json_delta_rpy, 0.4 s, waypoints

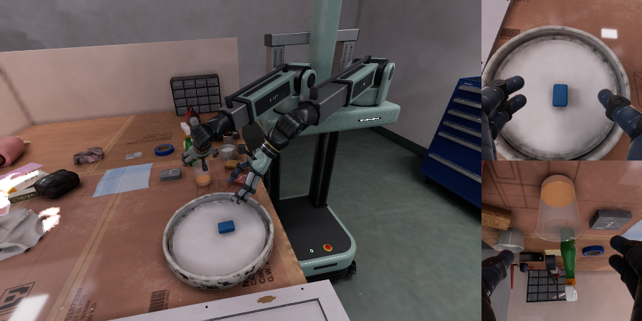R 132 -586 159, -70 -12 -71, 17 -98 0, 106, tips 0 -62 146, 12 60 147, -12 61 146. L 403 -479 192, 3 -68 -73, -100 -4 0, 81, tips 0 49 145, 12 -49 147, -12 -48 147. Camera 933 -530 601, -85 12 -51, 17 98 -5

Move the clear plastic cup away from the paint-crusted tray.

{"done": true}
